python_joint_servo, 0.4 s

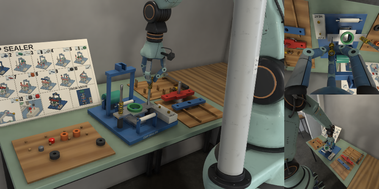R joints -4 15 117 -1 41 -60, 408 29 189, 0 0 -100, 43 90 0, 13, tips 0 -15 146, 13 7 146, -12 6 146. Torso joints 280. Base. Camera -325 650 571, 71 -57 -43, -60 -80 7
arm.servo_j([-0.068, 0.260, 2.038, -0.010, 0.710, -1.054])
arm.gripper.move(0.013)
arm.move_thumb(0.000, -0.015, 0.146)
arm.move_index(0.013, 0.007, 0.146)
arm.move_middle(-0.012, 0.006, 0.146)
torso.move(0.280)
base.move(0.000, 0.000, 0.000)

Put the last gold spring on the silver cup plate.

arm.servo_j([-0.068, 0.318, 2.060, -0.011, 0.629, -1.052])
arm.gripper.move(0.000)
arm.move_thumb(0.000, -0.007, 0.142)
arm.move_index(0.005, 0.001, 0.142)
arm.move_middle(-0.005, -0.001, 0.142)
